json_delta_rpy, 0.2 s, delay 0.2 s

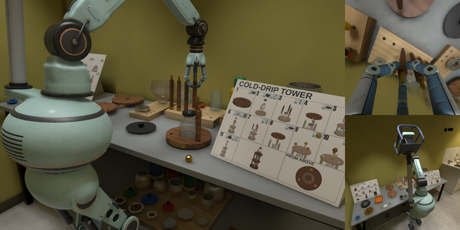R 508 -182 186, 0 0 -100, 0 100 0, 14, tips 0 -15 146, 14 8 146, -12 7 145. Base. Camera -582 -761 473, 79 51 -34, 54 -84 0

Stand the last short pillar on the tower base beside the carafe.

{"arm": {"position": {"x": -17.7, "y": -1.3, "z": 17.2}, "grip": 0.00}}
